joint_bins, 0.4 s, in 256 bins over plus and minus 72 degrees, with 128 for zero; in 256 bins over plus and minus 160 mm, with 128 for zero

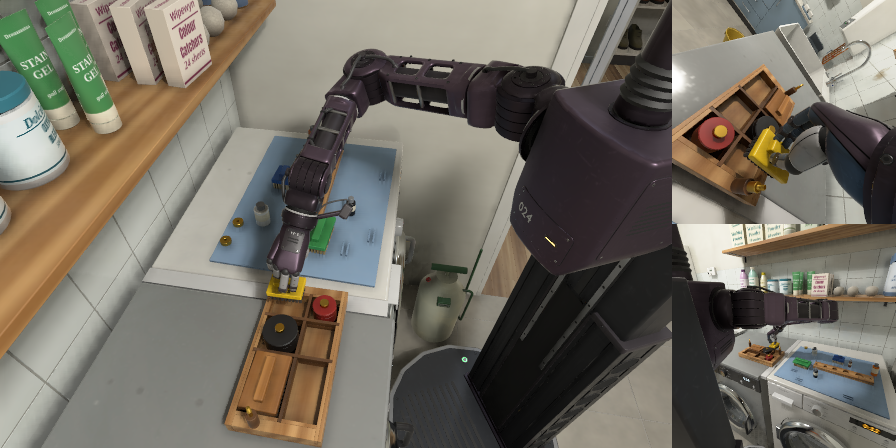R joints 76 59 -97 111 70 -37 -8, 482 -145 970, 17 -7 -98, 46 89 2, 13, tips 12 25 104, 20 50 105, 5 51 105, -8 36 47, -18 35 43. Torso joints 756. Base. Camera 520 323 1603, -18 -67 -72, -96 27 -1

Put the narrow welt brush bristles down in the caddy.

126 126 124 124 124 133 129 0 128 128 128 128 128 128 128 128 128 128 128 128 128 128 128 128 128 128 128
